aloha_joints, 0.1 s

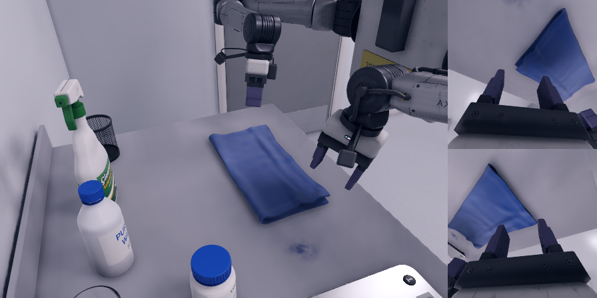R joints 91 44 -87 133 -97 82 -63, 399 -116 93, 19 17 -97, -44 -87 -24, 54. L joints 114 61 -113 139 87 -68 111, 382 216 92, 20 -16 -97, 52 -82 24, 62. Torso joints 419. Camera 736 638 492, -26 -79 -56, -94 34 -4
[1.994, 1.057, -1.978, 2.421, 1.517, -1.192, 1.931, 0.66, 1.596, 0.765, -1.520, 2.320, -1.697, 1.430, -1.095, 0.57, 0.419]

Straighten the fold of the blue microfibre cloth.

[2.093, 1.024, -1.981, 2.356, 1.757, -1.353, 1.594, 1.00, 1.681, 0.747, -1.505, 2.261, -1.465, 1.569, -1.388, 1.00, 0.419]
